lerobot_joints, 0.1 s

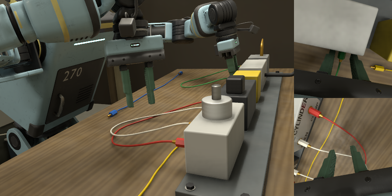R joints 128 53 -85 100 87 -102 96, 538 -325 111, 11 -13 -98, -77 -64 0, 32. L joints 115 23 -73 75 74 -96 49, 639 144 59, 17 0 -98, 0 -100 0, 32. Torso joints 369. Base. Camera 804 -784 263, -46 84 -27, 89 45 -9
{"right_j1.pos": 128.0, "right_j2.pos": 53.2, "right_j3.pos": -84.6, "right_j4.pos": 100.3, "right_j5.pos": 86.9, "right_j6.pos": -102.1, "right_j7.pos": 96.0, "right_grip.pos": 29, "left_j1.pos": 114.7, "left_j2.pos": 23.1, "left_j3.pos": -73.4, "left_j4.pos": 75.1, "left_j5.pos": 73.7, "left_j6.pos": -96.4, "left_j7.pos": 49.0, "left_grip.pos": 29, "t1.pos": 369.1, "forward.pos": 0.0, "left.pos": 0.0, "turn_left.pos": 0.0}

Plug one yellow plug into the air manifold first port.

{"right_j1.pos": 128.0, "right_j2.pos": 53.2, "right_j3.pos": -84.6, "right_j4.pos": 100.3, "right_j5.pos": 86.9, "right_j6.pos": -102.1, "right_j7.pos": 96.0, "right_grip.pos": 29, "left_j1.pos": 115.0, "left_j2.pos": 23.3, "left_j3.pos": -73.1, "left_j4.pos": 75.5, "left_j5.pos": 74.0, "left_j6.pos": -96.9, "left_j7.pos": 49.1, "left_grip.pos": 29, "t1.pos": 369.1, "forward.pos": 0.2, "left.pos": 0.0, "turn_left.pos": 0.0}
